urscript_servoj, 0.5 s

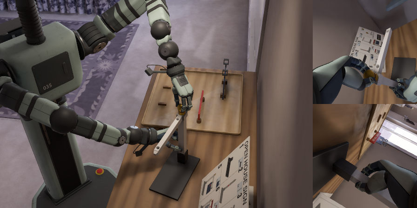R joints 81 -21 40 62 -19 23 -142, 502 278 835, 84 34 -42, -37 93 0, 19, tips 13 23 105, 20 54 106, 5 54 106, -9 36 47. L joints 149 53 34 115 45 -1 -43, 507 276 1044, 0 -1 -100, -98 18 0, 21, tips 17 -22 104, 20 -56 105, 4 -56 105, -9 -36 47. Torso joints 739. Base. Camera 1237 -424 1918, -59 48 -65, 66 75 -5
servoj([1.4055, -0.3616, 0.6978, 1.0804, -0.3302, 0.4093, -2.4722]) # right
rq_move(195) # right
set_thumb([0.013, 0.023, 0.105]) # right
set_index([0.020, 0.054, 0.106]) # right
set_middle([0.005, 0.054, 0.106]) # right
set_ring([-0.009, 0.036, 0.047]) # right
servoj([2.6055, 0.9194, 0.5923, 2.0121, 0.7867, -0.0191, -0.7576]) # left
rq_move(187) # left
set_thumb([0.017, -0.022, 0.104]) # left
set_index([0.020, -0.056, 0.105]) # left
set_middle([0.004, -0.056, 0.105]) # left
set_ring([-0.009, -0.036, 0.047]) # left
set_torso([0.739])
set_base([0.000, 0.000, 0.0000])

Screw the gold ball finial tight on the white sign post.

servoj([1.4065, -0.3600, 0.6976, 1.0819, -0.3307, 0.4091, -2.4720]) # right
rq_move(243) # right
set_thumb([0.014, 0.038, 0.101]) # right
set_index([0.019, 0.044, 0.103]) # right
set_middle([0.005, 0.046, 0.103]) # right
servoj([2.6020, 0.9343, 0.5846, 1.9944, 0.7574, -0.0596, -0.8433]) # left
rq_move(235) # left
set_thumb([0.009, -0.054, 0.089]) # left
set_index([0.018, -0.041, 0.100]) # left
set_middle([0.005, -0.042, 0.099]) # left
set_base([0.000, 0.000, -0.0001])
